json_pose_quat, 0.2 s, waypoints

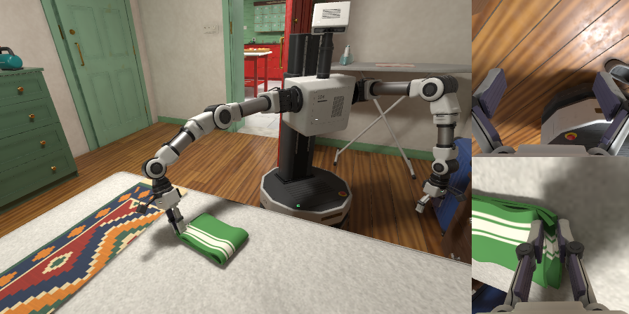R 440 -815 546, 39 21 -90, -71 -55 -44, 16. L 563 248 407, 0 0 -100, 0 -100 0, 96. Camera 1101 -828 1122, -85 29 -45, 33 94 -3
{"right": {"position": [0.440, -0.815, 0.546], "rotation": [0.187, -0.869, 0.439, -0.132], "gripper": 0.016}, "left": {"position": [0.563, 0.248, 0.407], "rotation": [0.001, -1.000, 0.000, 0.000], "gripper": 0.096}}

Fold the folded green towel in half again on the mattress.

{"right": {"position": [0.439, -0.817, 0.544], "rotation": [0.187, -0.869, 0.439, -0.131], "gripper": 0.047}, "left": {"rotation": [0.002, -1.000, 0.000, 0.000]}}
